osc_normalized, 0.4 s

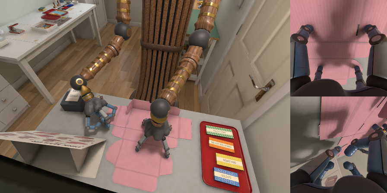R 694 -196 36, 37 59 -72, 38 61 70, 14, tips 0 0 179, 34 0 132, 0 34 132, -34 0 132. L 704 78 18, 0 0 -100, -71 71 0, 195, tips 0 110 179, 109 0 179, 0 -110 179, -110 0 179. Base. Camera 1044 72 751, -65 -11 -75, -21 98 3

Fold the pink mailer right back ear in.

[-0.005, 0.024, -0.090, 0.000, 0.000, 0.000, 0.86, 0.000, 0.000, 0.000, 0.000, 0.000, 0.000, 0.000, 0.000, 0.000, 0.000, 0.000, 0.000, 0.000, 0.000, 0.000, 0.000, 0.000, 0.000, -0.89, 0.000, 0.000, 0.000, 0.000, 0.000, 0.000, 0.000, 0.000, 0.000, 0.000, 0.000, 0.000, 0.000, 0.000, 0.000]
